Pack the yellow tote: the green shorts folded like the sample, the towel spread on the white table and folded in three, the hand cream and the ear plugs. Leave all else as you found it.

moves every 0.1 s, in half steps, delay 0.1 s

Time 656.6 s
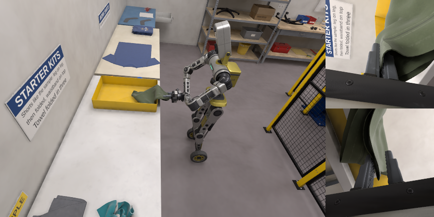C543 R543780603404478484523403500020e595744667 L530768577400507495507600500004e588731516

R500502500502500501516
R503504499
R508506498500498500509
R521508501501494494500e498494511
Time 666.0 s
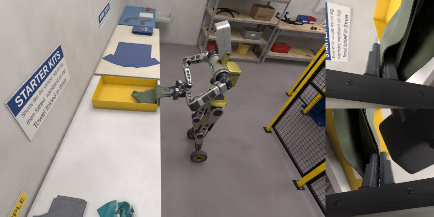C543 R543758606403512477488401500004e590727687 L532758577401515499515599500004e586725510

R489448510500502481500 L480468497499502486500e490466482
R478452510501502479500 L474470496499502483500e491466485
R470456510501502479500 L470470496498500480500
R464462509501502479500 L465472495498500480500
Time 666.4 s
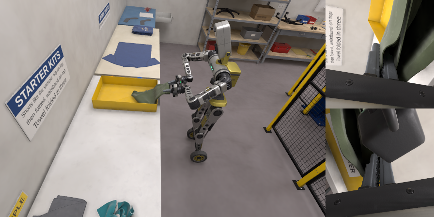C543 R539748607406526476473404500004e587718691 L527751578404527501527596500004e584718508

R460466508501504479500e484456507 L464474497498500480500
R460470508500504481500e484454504 L464480494500500481500
R463476508500504484500 L466484494500500484500
R477486507 L478492494499500490500
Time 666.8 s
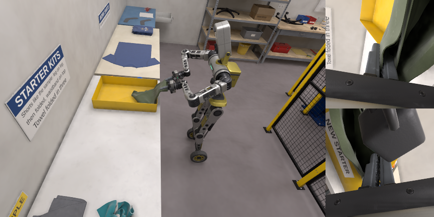C543 R532742607411539477460408500004e584710692 L520746578408540502540592501004e582712507

R489494507
R496500507500502500500 L499502495
hold
hold
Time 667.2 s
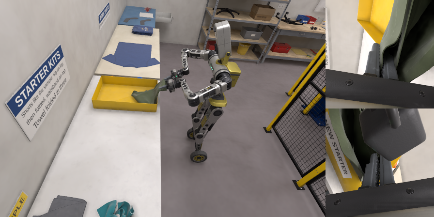C543 R531741607411540476459409500004e584709692 L519746578409541502541591501004e581711507

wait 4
R486488508500504496500 L488492493498498496500
R473474509501504491500 L478480494498498492500
R465466511500502488500 L470472496497498489500
R462464512501502487500 L468468495497500486500
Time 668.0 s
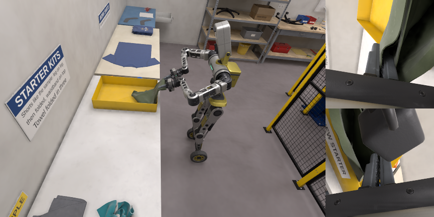C543 R528738607413544476455411500004e583705692 L516743578411545501545589501004e580708508

R462458512501504487500 L465464495497500486500
R460454511500504488500 L464462494497498486500
R457450513500504488500 L464458494497498486500
R456448515498504487500 L463454496497498489500
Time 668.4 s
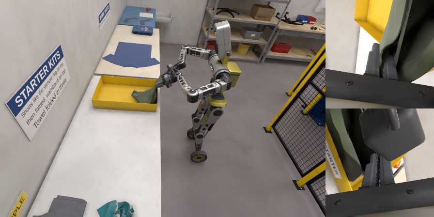C543 R520729608418552476447415500004e581697692 L510735579416554500554584500004e577701510

R457444513500504488500 L461450495497500489500e489458514
R456442515500504488500 L461448495497500489500
R456438515501504491500e494458491 L461442495496498491500
R456436518499504495500e495458490 L461440495495498492500
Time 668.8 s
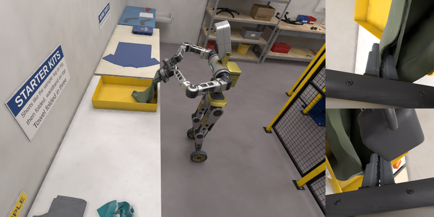C543 R512717609423559476439421501004e580689690 L502724579420560500560580499004e575692514

R456434518 L459436494
R458434519 L459436494
R459432517500506500500 L461434495496500500500
R461432518 L464434494495500501500
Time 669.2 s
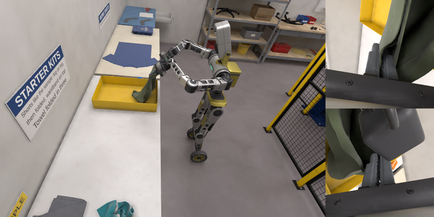C543 R504703610424560475438422501004e578682687 L494710580422562499562578498004e573685520

R462432519 L464434494
R464432520499504502500 L465434495
R467436520 L467434496496500502500
R467438520500506504500 L468436495
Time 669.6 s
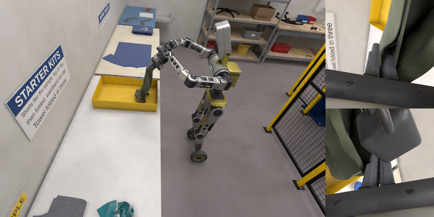C543 R497690611424559474438422503004e577677683 L487696581421562498562578496004e572678527

R470438519 L471438494498500503500
R472442518500506504500 L474440493498500503500
R477444519e502470485 L475444494497500505500
R479448520500506504500 L477448495
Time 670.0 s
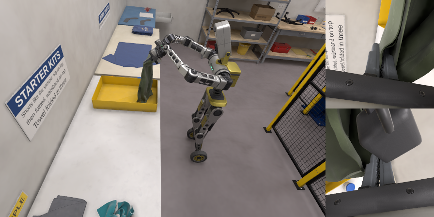C543 R492678612422557474440420504004e577671679 L482683583420560498560580495004e572672535

R480452518500506504500 L481452493497498505500
R482458517500506504500 L484458492
R488474516 L487474490498500503500
hold
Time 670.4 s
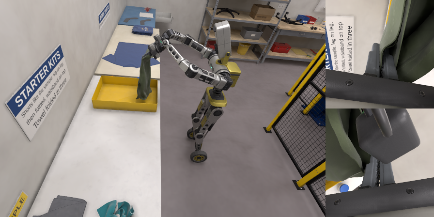C543 R489668613421555474442419505004e577668676 L478674583419558497558581494004e573668541

R494498513
hold
hold
hold
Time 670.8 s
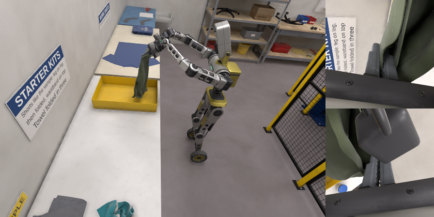C543 R489668613421555474442419505004e577668676 L478673584418558497558582493004e573668541

hold
hold
hold
hold
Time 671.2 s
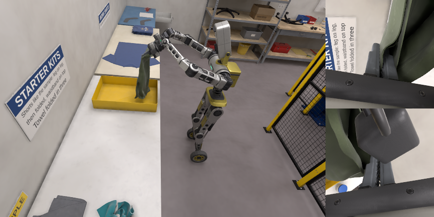C543 R489668613421555474442419505004e577668676 L478673584418557497557582493004e573668541

hold
hold
hold
hold
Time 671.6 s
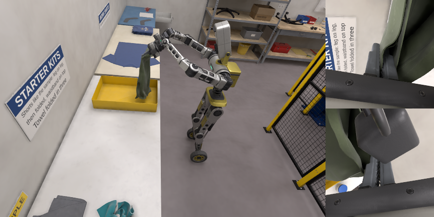C543 R489668613421555474442419505004e577668676 L478673584418557497557582493004e573668541

hold
hold
hold
hold
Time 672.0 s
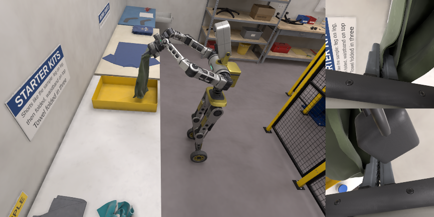C543 R489668613421555474442419505004e577668676 L478673584418557497557582493004e573668541

hold
hold
hold
hold
